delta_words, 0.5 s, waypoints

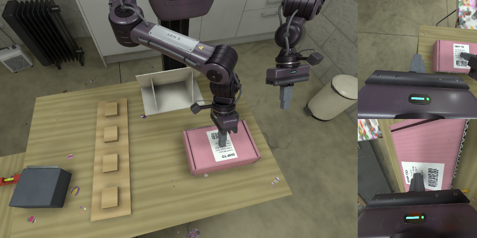R 153 585 247, 9 87 -49, -17 50 85, 0. L 346 491 340, 14 76 -63, -98 1 -20, 0. Base. Camera 668, 1 86 50, 100 -1 0

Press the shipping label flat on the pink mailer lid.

R left 4 up 9 away 23 tipaway 3 tipleft 1 L right 1 down 2 near 3 tipaway 0 open 1 B500500500
